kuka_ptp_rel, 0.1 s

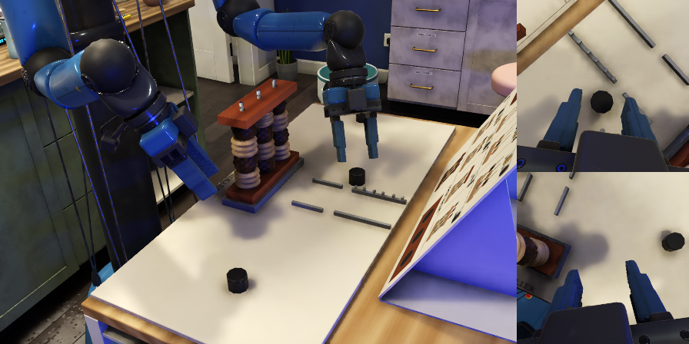R joints 8 7 105 25 -93 -49, 542 -185 123, 34 38 -86, 74 -68 0, 52. L joints -6 15 85 15 -76 -32, 612 108 67, 37 -29 -88, -61 -79 0, 48. Torso joints 780. Base. Camera 1149 -620 559, -64 58 -50, 70 71 -7

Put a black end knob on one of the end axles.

R: PTP_REL {A1 0.21, A2 1.15, A3 -2.27, A4 -0.54, A5 1.33, A6 0.79}
R: GRIP(48.1)
L: PTP_REL {A1 -0.03, A2 -0.03, A3 -1.40, A4 0.09, A5 1.40, A6 -0.35}
